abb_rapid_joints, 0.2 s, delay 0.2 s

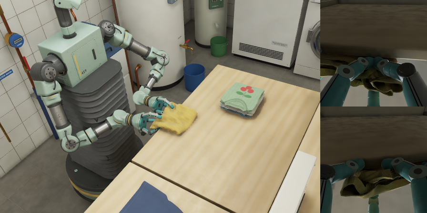R joints 17 17 -62 106 -52 -61 40, 518 0 790, 97 20 10, -23 84 49, 46, tips 0 -25 147, 20 11 147, -39 23 151. L joints 44 35 -99 112 -31 -99 76, 521 110 801, 98 -13 14, 19 85 -49, 2, tips 0 6 147, 4 -3 148, -14 -8 147. Torso joints 269. Base. Camera 1238 -896 1900, -47 59 -65, 83 55 -9
T_ROB_R: MoveAbsJ [16.5,16.6,-62.1,105.7,-52.2,-61.1,40.3], vmax, fine, tool0;
T_ROB_R: g_MoveTo 45.7;
T_ROB_R: Set_thumb [0.0,-24.8,146.5];
T_ROB_R: Set_index [19.8,11.2,146.7];
T_ROB_R: Set_middle [-39.0,22.5,151.0];
T_ROB_L: MoveAbsJ [43.5,35.1,-98.6,112.2,-31.0,-98.5,76.1], vmax, fine, tool0;
T_ROB_L: g_MoveTo 2.0;
T_ROB_L: Set_thumb [0.0,6.3,146.8];
T_ROB_L: Set_index [3.9,-3.1,148.2];
T_ROB_L: Set_middle [-13.6,-8.1,147.1];
Set_torso [268.6];
Set_base [0.0,0.0,0.0];

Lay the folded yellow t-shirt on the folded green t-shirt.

T_ROB_R: MoveAbsJ [16.5,16.6,-62.1,106.0,-51.9,-61.2,40.0], vmax, fine, tool0;
T_ROB_R: g_MoveTo 35.7;
T_ROB_R: Set_thumb [0.0,-24.6,146.5];
T_ROB_R: Set_index [19.7,11.0,146.7];
T_ROB_R: Set_middle [-26.0,15.2,148.5];
T_ROB_L: g_MoveTo 5.6;
T_ROB_L: Set_thumb [0.0,-8.4,138.5];
T_ROB_L: Set_index [-16.4,9.3,133.5];
T_ROB_L: Set_middle [4.5,2.5,135.9];
